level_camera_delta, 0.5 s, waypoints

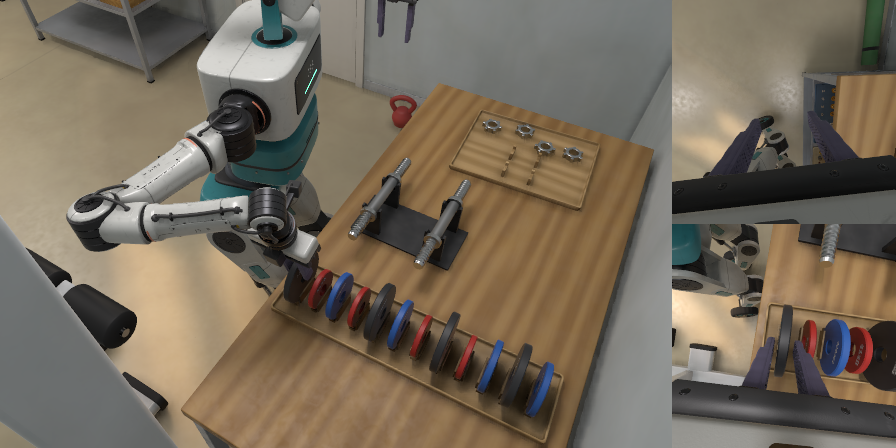R -90 883 633, 13 97 23, 87 0 -49, 30. L 167 830 1474, 0 100 0, 91 0 -41, 75. Base. Camera 988, -1 76 65, 100 1 0

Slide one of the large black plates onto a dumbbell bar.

R500502502500500500470 L499500500501500500500 B500500500
